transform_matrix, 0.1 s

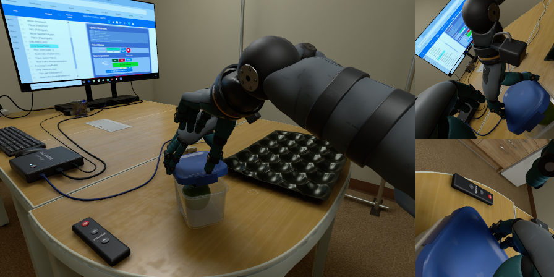R 534 -220 874, -1 -28 -96, 97 25 -8, 96, tips 15 -18 120, 21 114 120, 4 111 125, -13 104 123, -28 102 104. L 528 -82 975, 27 -32 -91, -15 92 -37, 90, tips 15 6 124, 21 -99 125, 4 -100 125, -13 -100 122, -27 -99 105. Camera 564 331 1132, -10 -94 -33, -99 11 0
right matrix: -0.261 0.965 -0.007 0.534 0.926 0.249 -0.284 -0.220 -0.272 -0.081 -0.959 0.874; gripper: 0.096; thumb: 0.015 -0.018 0.120; index: 0.021 0.114 0.120; middle: 0.004 0.111 0.125; ring: -0.013 0.104 0.123; little: -0.028 0.102 0.104
left matrix: -0.950 -0.149 0.275 0.528 -0.236 0.918 -0.317 -0.082 -0.205 -0.366 -0.908 0.975; gripper: 0.090; thumb: 0.015 0.006 0.124; index: 0.021 -0.099 0.125; middle: 0.004 -0.100 0.125; ring: -0.013 -0.100 0.122; little: -0.027 -0.099 0.105

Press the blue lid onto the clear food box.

right matrix: -0.263 0.965 -0.009 0.534 0.926 0.250 -0.282 -0.220 -0.270 -0.082 -0.959 0.863; thumb: 0.012 -0.005 0.123; index: 0.021 0.103 0.125; middle: 0.004 0.098 0.126; ring: -0.012 0.101 0.123; little: -0.028 0.104 0.103
left matrix: -0.950 -0.149 0.275 0.528 -0.235 0.919 -0.317 -0.083 -0.205 -0.366 -0.908 0.975; little: -0.027 -0.100 0.105
